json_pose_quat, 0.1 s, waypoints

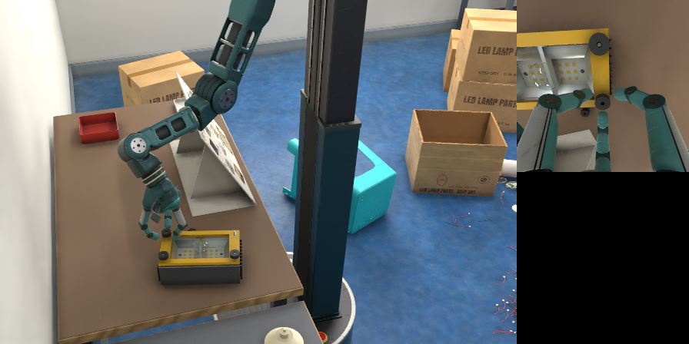R 403 262 97, 0 0 -100, 71 -70 0, 40, tips 0 -28 153, 24 14 152, -25 14 152. Base. Camera 447 1442 1117, -19 -79 -58, -97 24 0
{"arm": {"position": [0.403, 0.262, 0.097], "rotation": [0.002, -0.923, -0.386, 0.001], "gripper": 0.040, "thumb": [0.000, -0.028, 0.153], "index": [0.024, 0.014, 0.152], "middle": [-0.025, 0.014, 0.152]}, "base": [0.000, 0.000, 0.000]}

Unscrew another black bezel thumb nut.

{"arm": {"position": [0.404, 0.262, 0.097], "rotation": [-0.002, -0.918, -0.396, 0.002], "gripper": 0.039, "thumb": [0.000, -0.027, 0.152], "middle": [-0.024, 0.014, 0.152]}}
